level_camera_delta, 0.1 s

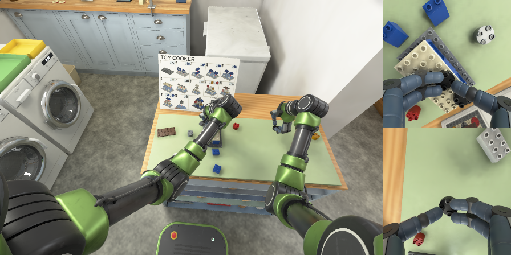R 409 697 477, -1 100 -1, 28 0 -96, 11, tips 0 -15 130, 12 13 131, -12 12 131. L 89 723 494, -1 100 3, -70 -3 71, 11, tips 0 15 127, 12 -14 130, -12 -14 130. Base. Camera 793, 0 83 56, 100 0 0

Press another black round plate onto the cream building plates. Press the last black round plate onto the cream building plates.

R500501501500500500489t500504498i500496498m500496498 L499505499498500500489t500497500i500503500m500503499
